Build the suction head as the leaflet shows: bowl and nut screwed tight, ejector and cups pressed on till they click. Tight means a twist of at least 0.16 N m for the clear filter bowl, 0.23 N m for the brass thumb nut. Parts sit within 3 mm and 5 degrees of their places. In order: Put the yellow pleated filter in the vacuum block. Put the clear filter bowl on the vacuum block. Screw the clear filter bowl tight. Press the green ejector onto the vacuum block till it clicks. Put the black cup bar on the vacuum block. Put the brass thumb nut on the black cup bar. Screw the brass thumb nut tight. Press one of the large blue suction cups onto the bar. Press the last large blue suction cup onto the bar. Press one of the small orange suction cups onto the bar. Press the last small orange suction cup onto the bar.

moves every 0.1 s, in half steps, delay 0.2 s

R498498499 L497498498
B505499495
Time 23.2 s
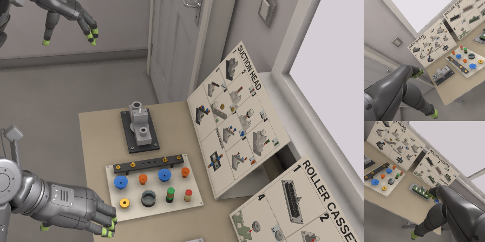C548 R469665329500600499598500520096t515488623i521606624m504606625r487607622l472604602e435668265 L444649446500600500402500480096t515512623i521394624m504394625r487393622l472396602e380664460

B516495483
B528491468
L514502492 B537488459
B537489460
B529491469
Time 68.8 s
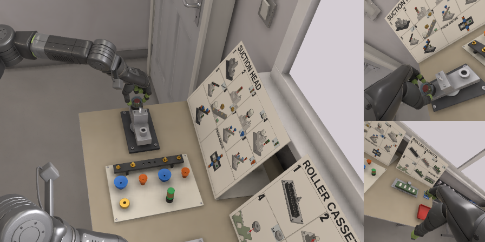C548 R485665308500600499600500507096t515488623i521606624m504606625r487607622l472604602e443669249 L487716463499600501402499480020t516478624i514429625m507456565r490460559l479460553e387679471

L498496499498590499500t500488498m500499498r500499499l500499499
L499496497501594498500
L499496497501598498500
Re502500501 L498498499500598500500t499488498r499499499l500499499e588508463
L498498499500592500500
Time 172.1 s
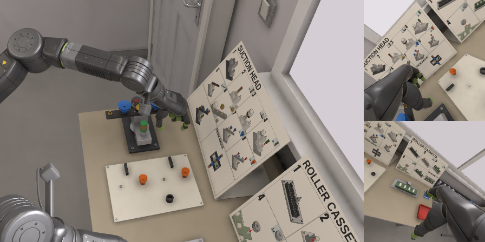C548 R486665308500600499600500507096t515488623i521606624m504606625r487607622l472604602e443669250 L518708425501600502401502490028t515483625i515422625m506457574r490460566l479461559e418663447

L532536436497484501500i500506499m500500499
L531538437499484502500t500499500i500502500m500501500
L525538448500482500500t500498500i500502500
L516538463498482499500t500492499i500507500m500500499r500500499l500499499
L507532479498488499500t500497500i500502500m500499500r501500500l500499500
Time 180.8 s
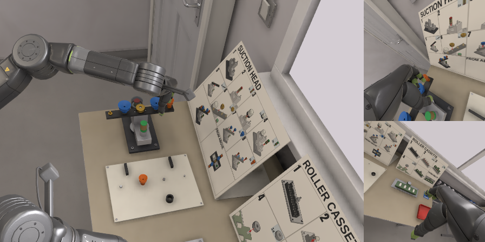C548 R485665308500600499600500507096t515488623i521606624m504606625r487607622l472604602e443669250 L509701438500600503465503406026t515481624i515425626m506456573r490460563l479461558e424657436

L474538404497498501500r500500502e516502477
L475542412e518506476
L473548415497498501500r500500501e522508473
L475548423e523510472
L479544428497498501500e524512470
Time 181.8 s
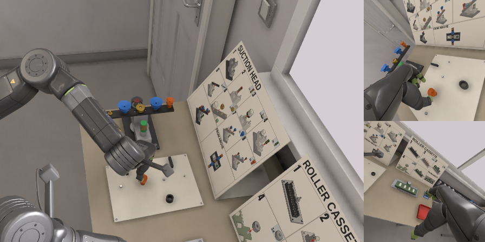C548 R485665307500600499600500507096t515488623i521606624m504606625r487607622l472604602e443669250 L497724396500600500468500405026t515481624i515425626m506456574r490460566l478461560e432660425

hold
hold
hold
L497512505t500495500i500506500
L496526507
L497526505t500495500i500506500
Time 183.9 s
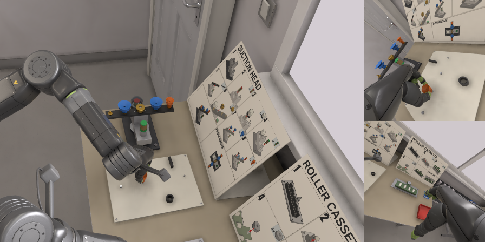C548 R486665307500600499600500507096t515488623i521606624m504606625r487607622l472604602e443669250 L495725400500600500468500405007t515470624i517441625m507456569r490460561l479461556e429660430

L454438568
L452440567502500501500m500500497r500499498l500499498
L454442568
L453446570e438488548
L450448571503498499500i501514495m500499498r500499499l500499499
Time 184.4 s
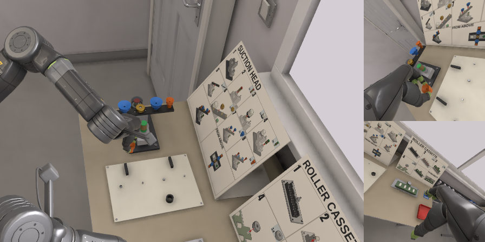C548 R485665308500600499600500507096t515488623i521606624m504606625r487607622l472604602e443669250 L484710417500600501468501405007t515470624i517441625m507456565r490460558l479460553e414655445

L449452570
L453464570
L459478567502500501500r500499499l500499499
L468500551
L478520531503500499500
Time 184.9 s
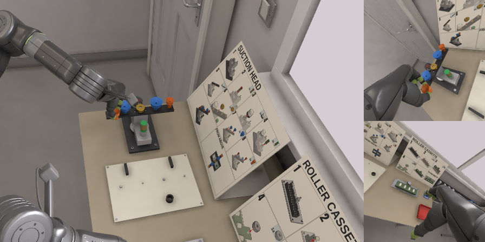C548 R485665308500600499600500507096t515488623i521606624m504606625r487607622l472604602e443669250 L471698437500600502469502405007t515470624i516441625m507455563r490459557l478459552e397656458

L489522512
L496516502
L498506499502498501500
Le503492495
hold
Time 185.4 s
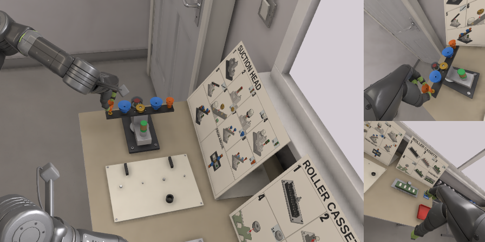C548 R485665308500600499600500507096t515488623i521606624m504606625r487607622l472604602e443669250 L468703443500600503469503405007t515470624i516441625m507455563r490458556l478458551e394660461

hold
L499498497
hold
hold
hold
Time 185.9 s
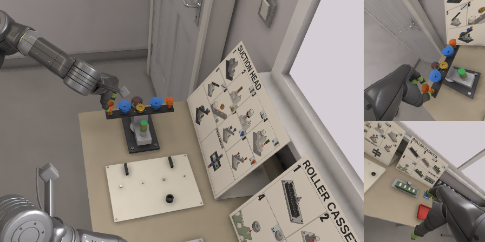C548 R485665308500600499600500507096t515488623i521606624m504606625r487607622l472604602e443669250 L468703443500600504470504405007t515470624i516441625m507455563r490458556l478458551e394659461

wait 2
L498498499
L499498502
L499502502
L497506501
L498508499
L499508497
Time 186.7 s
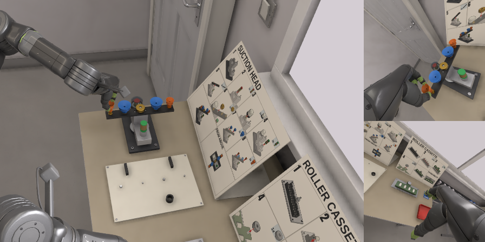C548 R485665308500600499600500507096t515488623i521606624m504606625r487607622l472604602e443669250 L468703444500600504469504405007t515470624i516441625m507455563r490458556l478458551e394660461

L499510497
L498508499
L498506499t503484495r499499500
L500506500
hold
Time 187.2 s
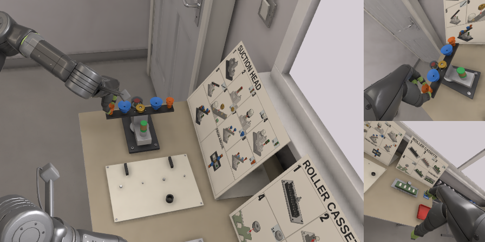C548 R485665308500600499600500507096t515488623i521606624m504606625r487607622l472604602e443669250 L468706443500600504469504405007t515470624i516441625m507455563r490458556l478458551e395661461

L501502503
L501498503
L499496502
L500496500
hold
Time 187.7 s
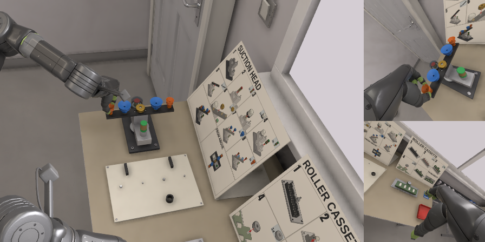C548 R485665308500600499600500507096t515488623i521606624m504606625r487607622l472604602e443669250 L468706444500600504469504405008t515471624i516442625m507455563r490457556l478458551e395661461

hold
Lt502492498i501506498
Lt499500500i500501500
Lt500501500i500499500
Lt500501500i500498500
L498498499t501501500i500498500
L498496499t501502500i500497500
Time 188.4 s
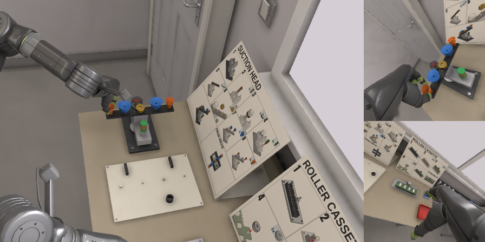C548 R485665308500600499600500507096t515488623i521606624m504606625r487607622l472604602e443669250 L468706444500600504469504405012t515474624i516440625m507455563r490457556l478458551e395661461

L497482501t501508500i499489500m500501504r500502503l500501503
L497464501t500515499i499484500r501503504
L497442498t500519499i499481500m500501508r500502506l501502506
L494430494t500511500r500500504l501501503e495472485
L486430488t500502500m500500506r500500503l500500503e494468483
L478432483t500496500m500500504r500500502l500500502e491474488
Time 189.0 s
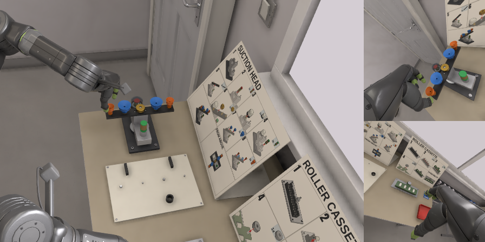C548 R485665308500600499600500507096t515488623i521606624m504606625r487607622l472604602e443669250 L468697444500600504469504405037t515491624i515422625m507456569r490460561l478460555e394657460

L469440482r500500502e486480492
L460450482r500500502e481484496
L464466482r500500502l501500501
L476476486
L486488492
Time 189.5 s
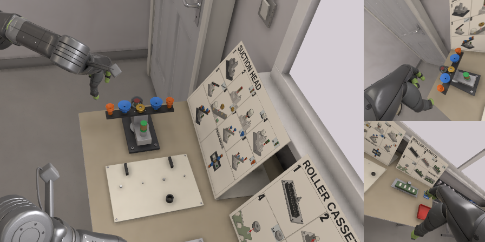C548 R485665308500600499600500507096t515488623i521606624m504606625r487607622l472604602e443669250 L461682440500600504469504405036t515489624i515418625m507456574r490460565l478460558e390652458

Ll500501501
hold
hold
hold
hold
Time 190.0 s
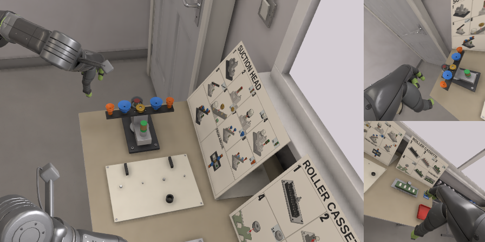C548 R485665308500600499600500507096t515488623i521606624m504606625r487607622l472604602e443669250 L459680439500600504469504405036t515489624i515418625m507456574r490460566l478461559e389652458

hold
hold
hold
hold
hold
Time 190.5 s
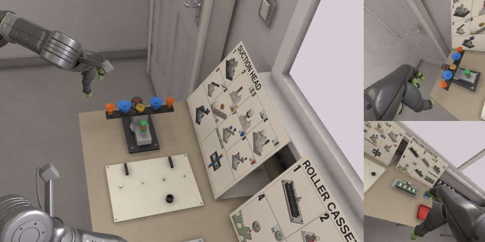C548 R485665308500600499600500507096t515488623i521606624m504606625r487607622l472604602e443669250 L459680439500600504469504405036t515489624i515418625m507456574r490460566l478461560e389652458

done
